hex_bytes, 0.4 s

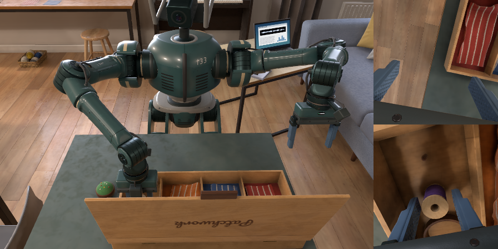R -137 712 523, 0 100 0, 100 0 1, 46. L 357 544 605, 0 98 -17, -100 0 -2, 100. Base. Camera 746, 0 62 79, 100 0 0

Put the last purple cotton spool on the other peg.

8437EB5D580080080089580080080080080080016B800800800
